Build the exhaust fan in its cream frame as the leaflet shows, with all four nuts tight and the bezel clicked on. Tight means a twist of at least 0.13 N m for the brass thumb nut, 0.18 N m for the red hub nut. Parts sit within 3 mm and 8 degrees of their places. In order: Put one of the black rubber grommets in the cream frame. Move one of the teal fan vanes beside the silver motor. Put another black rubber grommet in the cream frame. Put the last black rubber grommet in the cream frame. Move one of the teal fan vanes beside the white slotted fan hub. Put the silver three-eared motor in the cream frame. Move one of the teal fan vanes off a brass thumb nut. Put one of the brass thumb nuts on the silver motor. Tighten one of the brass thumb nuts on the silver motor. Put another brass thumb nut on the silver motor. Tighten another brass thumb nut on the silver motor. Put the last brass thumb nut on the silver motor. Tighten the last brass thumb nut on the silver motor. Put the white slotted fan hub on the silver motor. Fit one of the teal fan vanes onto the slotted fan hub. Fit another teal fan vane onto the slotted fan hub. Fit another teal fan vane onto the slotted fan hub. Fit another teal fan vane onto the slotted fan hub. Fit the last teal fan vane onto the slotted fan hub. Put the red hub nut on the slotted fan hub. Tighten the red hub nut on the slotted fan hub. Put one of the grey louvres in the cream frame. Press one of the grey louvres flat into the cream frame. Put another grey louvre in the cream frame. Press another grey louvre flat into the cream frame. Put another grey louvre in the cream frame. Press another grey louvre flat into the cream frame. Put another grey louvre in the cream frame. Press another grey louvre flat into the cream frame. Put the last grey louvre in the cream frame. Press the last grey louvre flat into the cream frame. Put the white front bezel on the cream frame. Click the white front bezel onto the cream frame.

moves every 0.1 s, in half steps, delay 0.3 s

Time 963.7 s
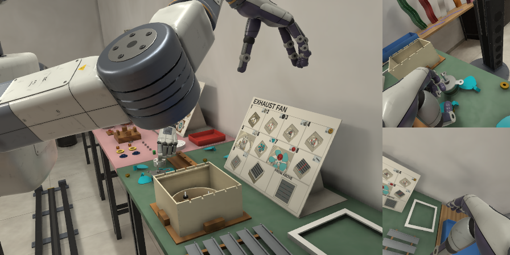C518 R539525421500600500598500519096t515488623i521606624m504606625r487607622l472604602e488517349 L459626548477596485493514599013t517472606i517433608m506456574r490460566l479460559e396572557

L498520499
L497538497500498500500
L495548495
L495544497
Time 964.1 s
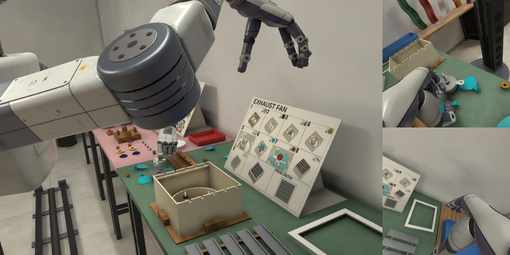C518 R539525421500600500598500519096t515488623i521606624m504606625r487607622l472604602e488517349 L459626548478596485493514599013t517472606i517433608m506456574r490460566l479460559e396572557

L495536497
L497526497
L498518499i500500501
hold
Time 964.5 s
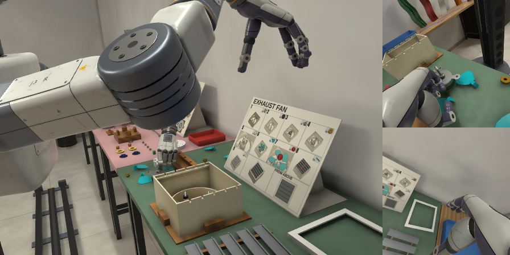C518 R539525422500600500598500519096t515488623i521606624m504606625r487607622l472604602e489517349 L458634547478596484492514599013t517472606i517433607m506456574r490460566l479460559e397575555

L498518501
Li499499503
hold
L498510501
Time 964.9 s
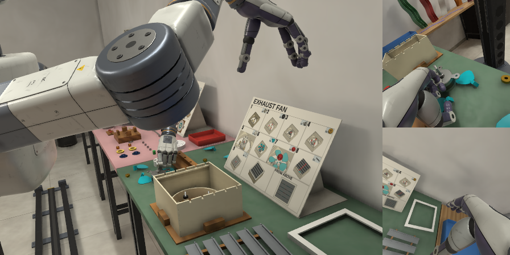C518 R539525421500600500598500519096t515488623i521606624m504606625r487607622l472604602e489517349 L458635547478596483492516598012t517472606i518434606m506456574r490460566l479460559e397576555

L501496502i499499503
L501480502
L503466503
L505458503i500500499
L504460501
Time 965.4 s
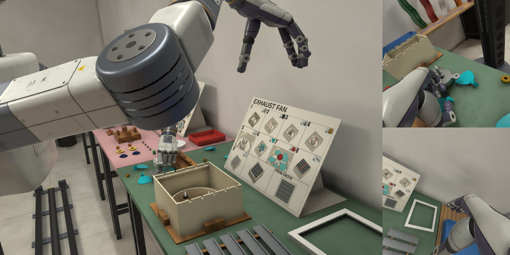C518 R539525421500600500598500519096t515488623i521606624m504606625r487607622l472604602e488517349 L458634547478596483492516598012t517472606i517434607m506456574r490460566l479460559e397576555

L502472501
hold
hold
L500500500i500501499
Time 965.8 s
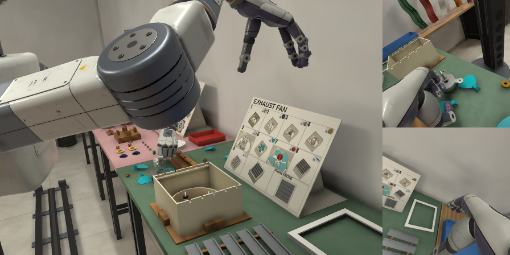C518 R539525421500600500598500519096t515488623i521606624m504606625r487607622l472604602e488517349 L459627547478596484492514599013t517472606i517433609m506456574r490460566l479460559e396573556

hold
L500502500
L498518501
L498536499
L495546497
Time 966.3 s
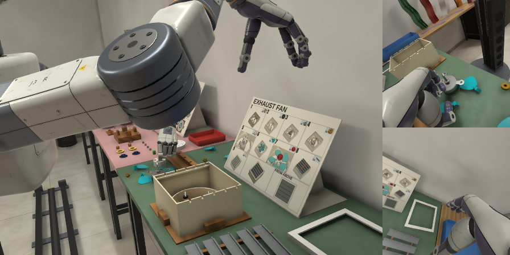C518 R539525421500600500598500519096t515488623i521606624m504606625r487607622l472604602e488517349 L459626548478596485492514599013t517472606i517434608m506456574r490460566l479460559e396572557

L495546497
L495536497
L498526499
hold
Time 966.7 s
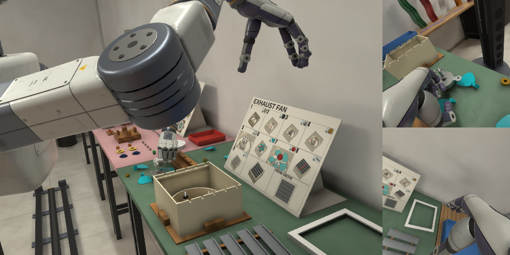C518 R539525422500600500598500519096t515488623i521606624m504606625r487607622l472604602e489517349 L458632547477596484492514599013t517472606i517434608m506456574r490460566l479460559e397574555

L498518501
L498518501504502501500i500499502
hold
hold
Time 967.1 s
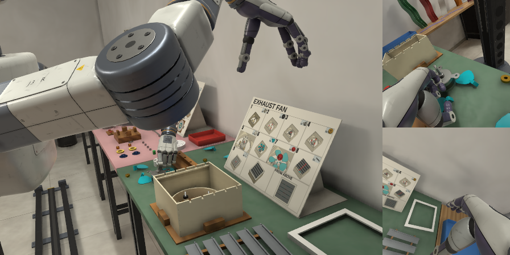C518 R539525421500600500598500519096t515488623i521606624m504606625r487607622l472604602e488517349 L458635547478596483492516598012t517472606i518434606m506456574r490460566l479460559e397576554

L498502501i499500503
L501488502
L503474503
L503462503
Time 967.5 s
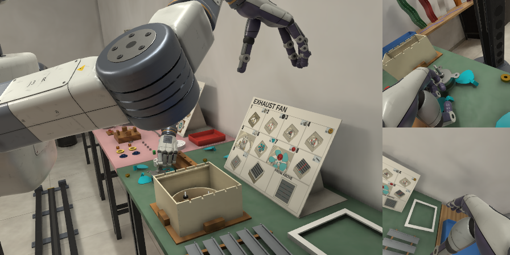C518 R539525421500600500598500519096t515488623i521606624m504606625r487607622l472604602e488517349 L458635547479596483493515599013t517472606i518434607m506456574r490460566l479460559e397576554

L503458503i500500499
L502464501500500500500
L502478501
Li500500499
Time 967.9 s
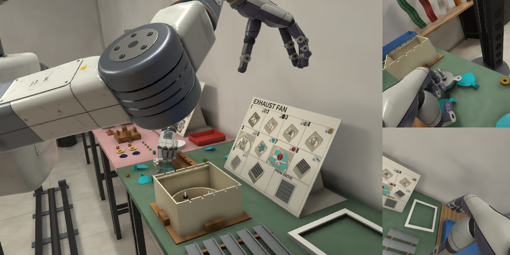C518 R539525422500600500598500519096t515488623i521606624m504606625r487607622l472604602e489517349 L459629548478596485493514599013t517472606i517433609m506456574r490460566l479460559e396574555

hold
hold
L500500500
L500510500
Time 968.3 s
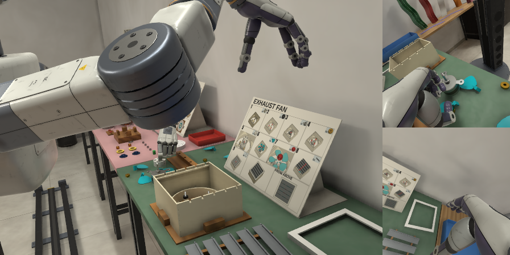C518 R539525422500600500598500519096t515488623i521606624m504606625r487607622l472604602e488517349 L459626548478596485493514599013t517472606i517434608m506456574r490460566l479460559e396573556

L498528499e501504498
L495544497500498500500e500508494
L495546495
L495542497
L497532497
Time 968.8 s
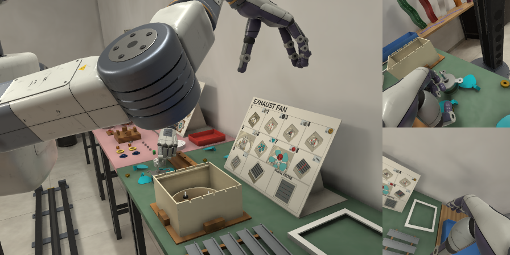C518 R539525421500600500598500519096t515488623i521606624m504606625r487607622l472604602e489517349 L459629548478596485493514599013t517472606i517434608m506456574r490460566l479460559e396573556

L498520499
hold
L498518501i500500502
hold
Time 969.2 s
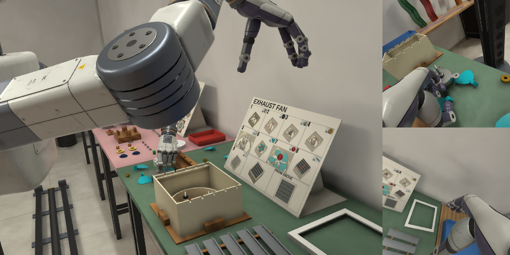C518 R539525421500600500598500519096t515488623i521606624m504606625r487607622l472604602e489517348 L458635547478596484492515599012t517472606i518434607m506456574r490460566l479460559e397575555

hold
L498502501i499500502
L501488502i499500502
L503474503i499499502
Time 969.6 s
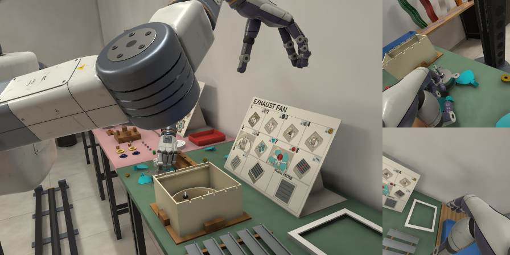C518 R539525421500600500598500519096t515488623i521606624m504606625r487607622l472604602e489517348 L458635547479596483492516598012t517472606i518434607m506456574r490460566l479460559e397575554

L505462503
L505458503i500500499
L503464503
L503478503
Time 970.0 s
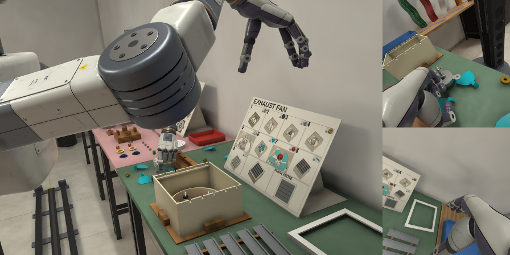C518 R539525422500600500598500519096t515488623i521606624m504606625r487607622l472604602e489517348 L458632548478596484492514599013t517472606i517433609m506456574r490460566l479460559e396574555

hold
hold
hold
hold
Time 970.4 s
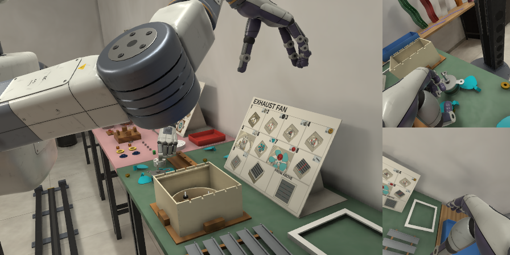C518 R539525421500600500598500519096t515488623i521606624m504606625r487607622l472604602e489517348 L459626548478596485492514599013t517472606i517433608m506456574r490460566l479460559e396572556

L498480486504486499500
L496458470507470496500
L493438450515450496500
L492434436519436495500e398392539
L494442436517438495500
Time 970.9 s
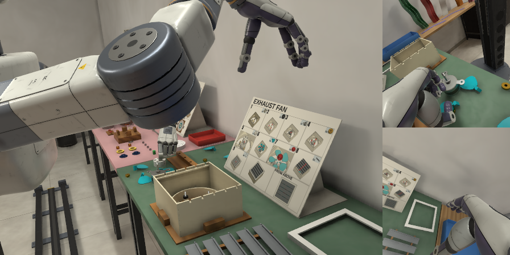C518 R539525421500600500598500519096t515488623i521606624m504606625r487607622l472604602e488517348 L459625547478596485490513599013t517472606i517433608m506456574r490460566l479460559e395571557

L497458447512454497500
L500478469506474498500
hold
L502498499
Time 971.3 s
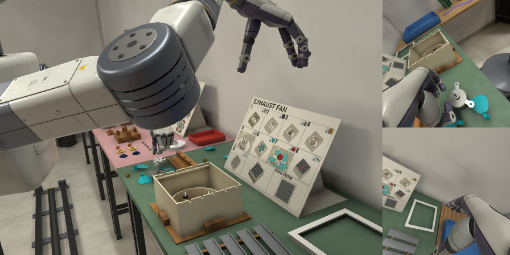C518 R539525422500600500598500519096t515488623i521606624m504606625r487607622l472604602e489517349 L458613537486599490455502589013t517472606i517433608m506456574r490460566l479460559e377554563

L501500502
hold
Lt501501501i500499502
Lt501507509i498491511
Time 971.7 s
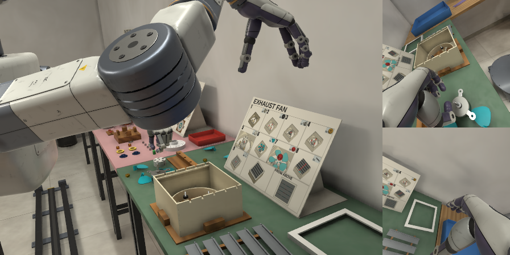C518 R539525421500600500598500519096t515488623i521606624m504606625r487607622l472604602e489517349 L458611533487599492445500583013t517472606i517433608m506456574r490460566l479460559e375544565

Lt501518517i498477517
Lt499531516i498469513
Lt498530508i500475505
Lt499522501
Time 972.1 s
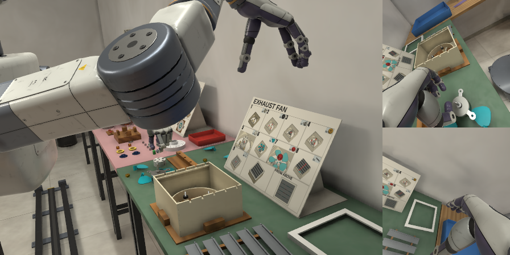C518 R539525421500600500598500519096t515488623i521606624m504606625r487607622l472604602e489517349 L458610533487599491445500583016t518474609i517431612m506456574r490460566l479460559e375544565

Lt498510498i500494498
Lt499504499i500497499
hold
hold
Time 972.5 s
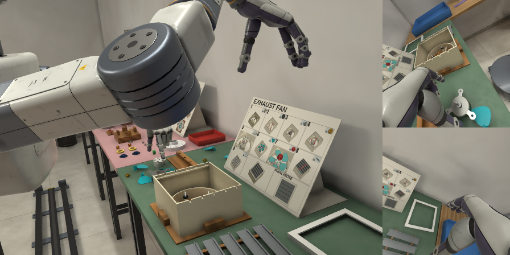C518 R539525422500600500598500519096t515488623i521606624m504606625r487607622l472604602e489517349 L458610533487599491445500583067t516508624i515397625m506456574r490460566l479460559e375544565

hold
L502504501t500488501i500512501
L505510503t500489501
L507526502t500486501i500513501
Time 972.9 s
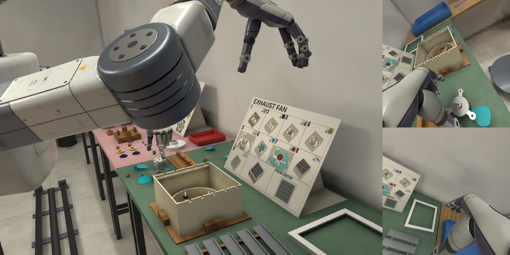C518 R539525422500600500598500519096t515488623i521606624m504606625r487607622l472604602e489517349 L458611533487599491445500583072t515512623i515395624m506456574r490460566l479460559e375544565

L505536503t500498500i500502500
L502530501t500493501i500507501m500500498r500500499l500500499
L500514500t499498500i500501500m499500500r500500501l500501500
Lt500494500i501505500m500500499r500500499l500500499
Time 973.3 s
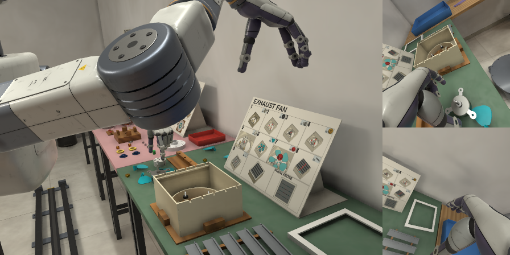C518 R539525421500600500598500519096t515488623i521606624m504606625r487607622l472604602e489517349 L459613533487599491445500583054t515500624i515408625m506456574r490460566l479460559e375548564

Lt500492500i500506500m500500497r500500497l500500497
Lt500499500i500501500m500500501r500500501l500500501
L500510500t500498500i500502500m500500501r500500501l500500501
L498526499t500503500i500497500m500500502r500500502
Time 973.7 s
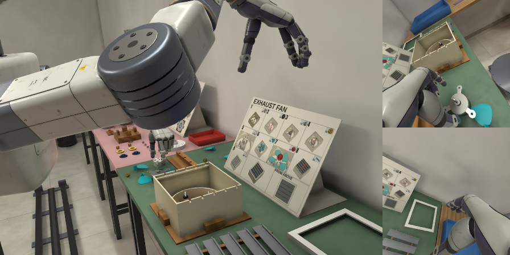C518 R539525422500600500598500519096t515488623i521606624m504606625r487607622l472604602e489517349 L459617534487599491445500583046t515495625i515412626m506456574r490460566l479461559e376552564

L495540497
L495546497
L495546497
L497544497
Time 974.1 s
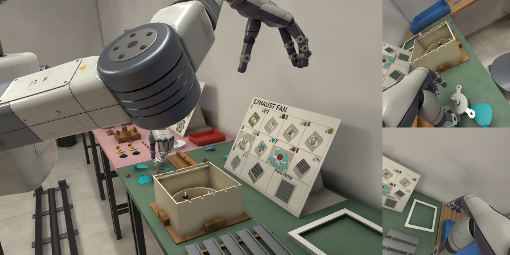C518 R539525421500600500598500519096t515488623i521606624m504606625r487607622l472604602e489517349 L459619533488599492445500583042t515492625i515415626m506456574r490460566l478461559e376553563

L498536499
L500528500
L500516500
hold
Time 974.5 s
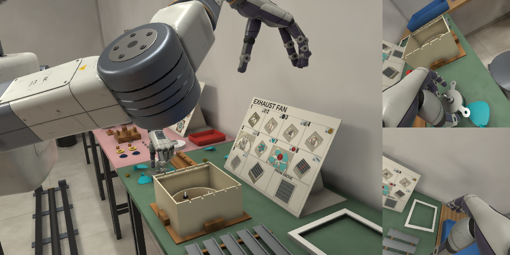C518 R539525422500600500598500519096t515488623i521606624m504606625r487607622l472604602e489517349 L458627533487599491445500583044t515494625i515413626m506456574r490460566l478461559e376559562

L500502500
hold
hold
Lt500498500i500503500
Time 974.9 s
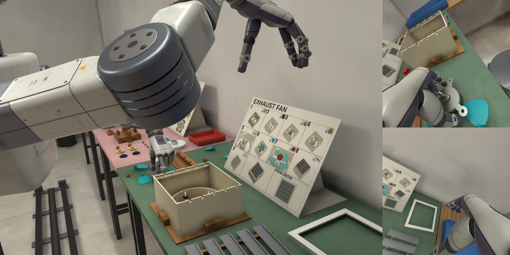C518 R539525422500600500598500519096t515488623i521606624m504606625r487607622l472604602e489517349 L458631533487599491445500583044t515494625i515413626m506456574r490460566l478461559e376562561

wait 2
Lt500498500i500503500
Li500503500
Lt500503500i500503500
Li500504500
Li500504499
Lt500503499i500505499
Lt500495500i500506500
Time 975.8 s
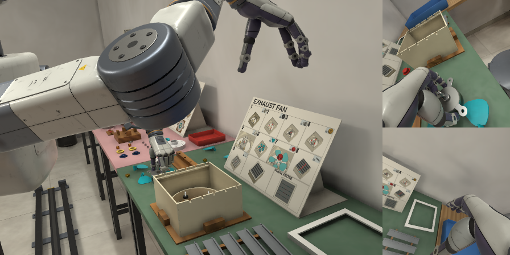C518 R539525422500600500598500519096t515488623i521606624m504606625r487607622l472604602e489517349 L458631533487599491445500583040t515492625i515419626m506456574r490460566l478461559e376562561

Lt500484499i501514498m500500497r500500497l501500498
Lt501474497i502523495
Lt502474496i503524493m500500497r500500497l501500497
Lt502470494i504529492m500500497r500500497
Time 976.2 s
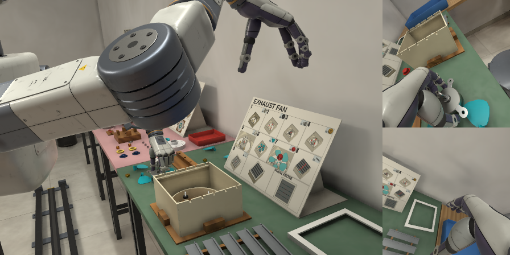C518 R539525421500600500598500519096t515488623i521606624m504606625r487607622l472604602e488517349 L458631533487599491445500583038t515493625i515423625m506456574r490460566l478461559e376562561

Lm500500497r500500497l500500498
Lm500500497r500500497l500500498
Lm500500497r500500497l500499498
hold
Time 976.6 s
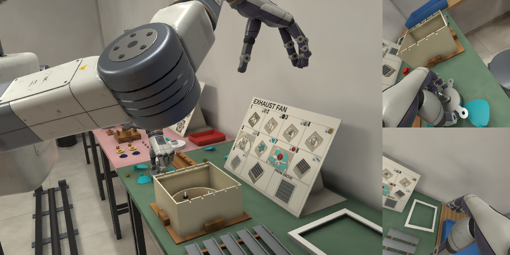C518 R539525422500600500598500519096t515488623i521606624m504606625r487607622l472604602e489517349 L458631533487599491445500583034t515489624i516425625m506456569r490460562l479461556e376562561

Lm500500497r500499498l500499498
hold
L499490498
L499478498m500499498r500499498l500499498
L501458498
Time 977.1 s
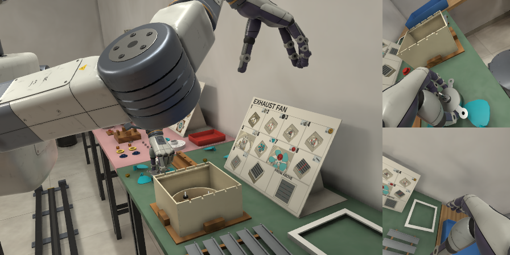C518 R539525422500600500598500519096t515488623i521606624m504606625r487607622l472604602e489517349 L458631533488599491445500583034t515489624i516425625m506456565r490460558l479459553e376562561

L503440495
L512416482501502502500t503471495r499498499
L522406465
L535410445500504500500
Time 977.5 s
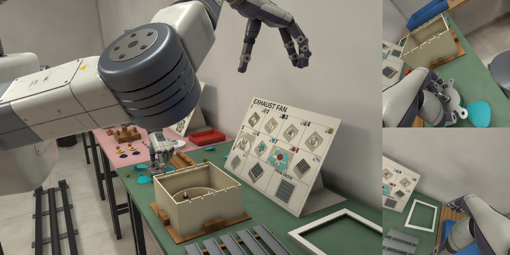C518 R539525422500600500598500519096t515488623i521606624m504606625r487607622l472604602e489517349 L458627532488599491445500583034t515489624i516425625m506455563r490459556l478458551e375559562

L544426429500506500500
L552442414500508500500
L557454409500506500500
L560464406499506498500
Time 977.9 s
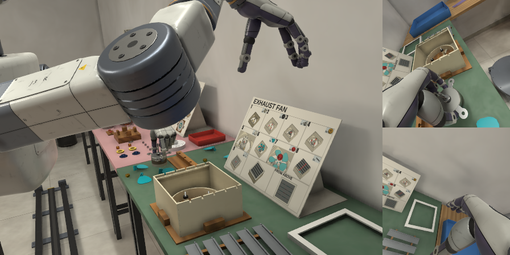C518 R539525422500600500598500519096t515488623i521606624m504606625r487607622l472604602e488517349 L463610525487599492447500585034t515489624i516425625m506455563r490457556l478458551e378555563

L561472401498508499500
L559480402500508500500t504470494
L559486402500508500500
L561496401500506500500
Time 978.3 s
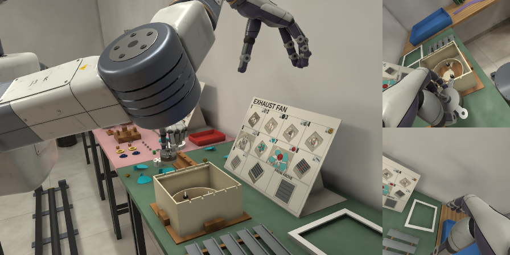C518 R539525422500600500598500519096t515488623i521606624m504606625r487607622l472604602e489517349 L474602507487599493451500587034t515489624i516425625m506455563r490457556l478458551e393568559

L560508404499506498500
L554532412499506498500
L545556426499506498500
L529582451
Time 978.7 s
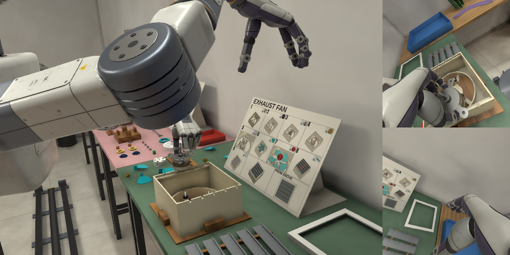C518 R539525422500600500598500519096t515488623i521606624m504606625r487607622l472604602e489517349 L486600488486599493455499589034t516489624i516425625m506455563r490457556l478458551e413577550

L513594478
L501584496
L498560501
L500530500
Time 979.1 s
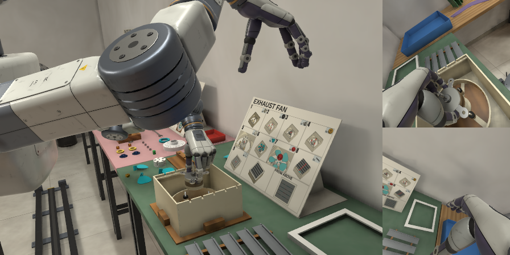C518 R539525421500600500598500519096t515488623i521606624m504606625r487607622l472604602e489517349 L494613475486599494458500591034t516489624i516425625m506455563r490457556l478458551e424584539

hold
hold
hold
hold
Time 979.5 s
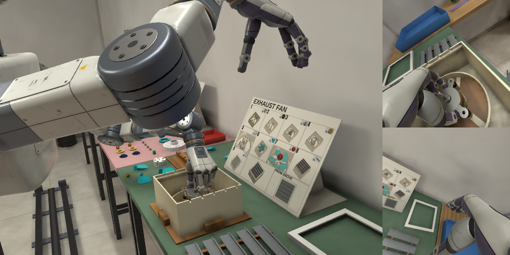C518 R539525422500600500598500519096t515488623i521606624m504606625r487607622l472604602e489517349 L494624475486599494458500591034t517489624i516425625m506455563r490457556l478458551e421588537

hold
L499504498
L501508496501498498500
L501512496
L499512498
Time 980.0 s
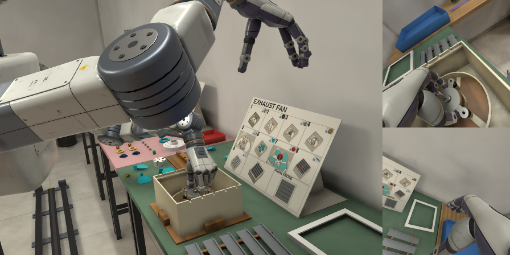C518 R539525422500600500598500519096t515488623i521606624m504606625r487607622l472604602e489517349 L494624475487599494458500591034t517489624i516425625m506455563r490457556l478458551e421588537

L500516500
L500516500
L500510500
hold
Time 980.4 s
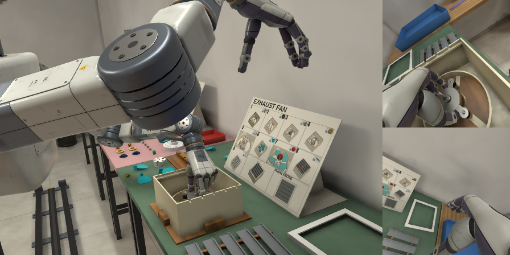C518 R539525422500600500598500519096t515488623i521606624m504606625r487607622l472604602e488517349 L494626475488599494457500590034t517489624i516425625m506455563r490457556l478458551e420589536

hold
L500500500t501485498i500515497
Lt500501500i500501500
Lt500502500i500498500
Lt500504500i501496500
Lt500507500i500489500m500501503r500501502l500501501
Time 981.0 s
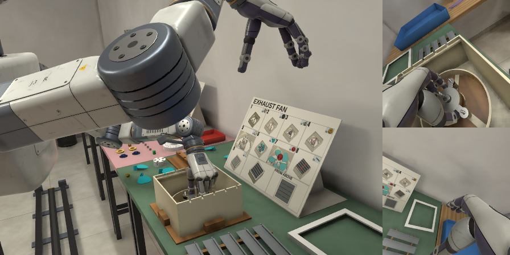C518 R539525422500600500598500519096t515488623i521606624m504606625r487607622l472604602e489517349 L494628475488599494457500590035t516490624i516425625m506455563r490457556l478458551e420590536

Lt499506500i499489500m500501506r501503503l501502505
Lt499501500i499493500r500502506l500501504
Lt499498500m500500506r500501504l501502504
Lt499497500m500500506l500501504
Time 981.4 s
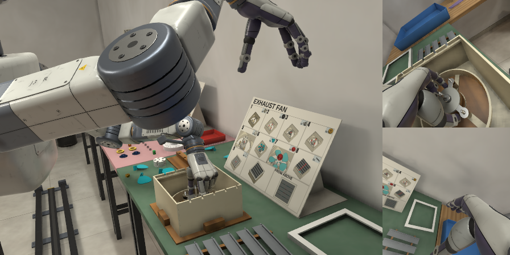C518 R539525422500600500598500519096t515488623i521606624m504606625r487607622l472604602e489517349 L494628475488599494457500590045t516496624i516417626m506456564r490458557l478459551e420590536

Lr500500502l501501504
Lt500499500r500500502l500499503
Lm500500501r500500502l501500502
L500490500r500500502
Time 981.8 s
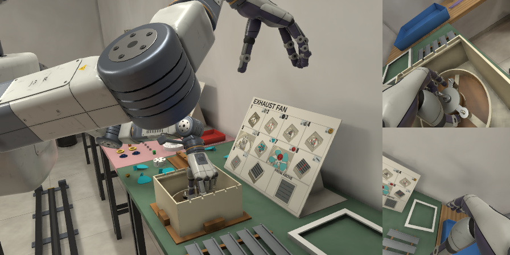C518 R539525421500600500598500519096t515488623i521606624m504606625r487607622l472604602e489517349 L494628475488599494457500590046t515495624i515412626m506457572r490459561l478461557e420590536

L500470500r500500502
L500450500r500500502
L500442500
L500438500
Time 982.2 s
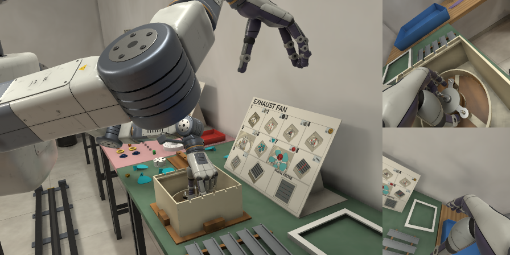C518 R539525422500600500598500519096t515488623i521606624m504606625r487607622l472604602e489517349 L494627475488599494457500590045t515494624i515412626m506457574r490460564l479461560e420590536

L500430500
L500432500
L500442500
L500462500
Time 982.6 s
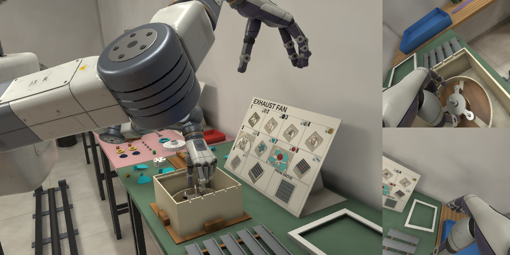C518 R539525422500600500598500519096t515488623i521606624m504606625r487607622l472604602e489517349 L494616475488599494457500590045t515494624i515412626m506457574r490460566l479461560e422587538

hold
hold
hold
hold
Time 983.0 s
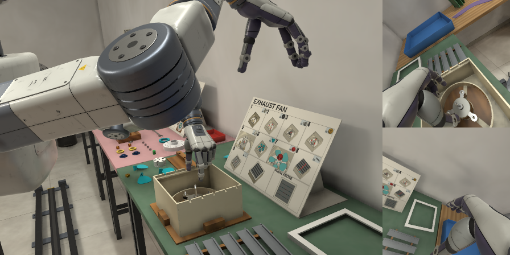C518 R539525421500600500598500519096t515488623i521606624m504606625r487607622l472604602e489517349 L494606475488599494457500590045t515494624i515412626m506457574r490460566l479461560e425583539

Lt500502500i500498500
Lt500507500i500492500
Lt500513500i500486499
Lt500515499i500485498
Lt500511498
hold
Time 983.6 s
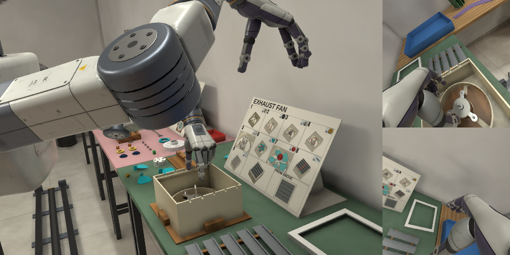C518 R539525422500600500598500519096t515488623i521606624m504606625r487607622l472604602e489517349 L494606475488599494457500590052t515498625i515407626m506457574r490460566l479461560e425583539

hold
Lt500501500
hold
hold
